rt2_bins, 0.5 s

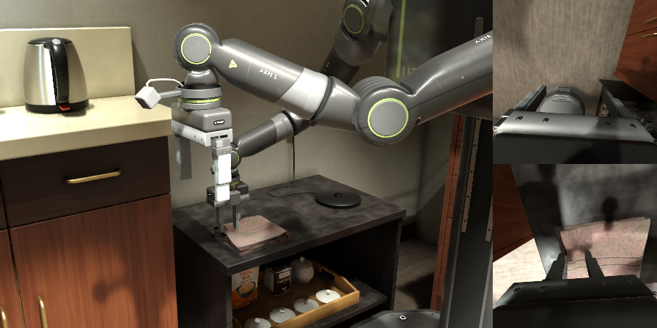R 278 -534 504, 0 0 -100, -100 5 0, 38. L 593 -92 826, 0 0 -100, 0 -100 0, 110. Camera 939 556 1083, -53 -80 -30, -83 55 0

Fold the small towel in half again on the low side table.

0 118 142 171 128 128 129 139 128 128 128 128 128 128 0
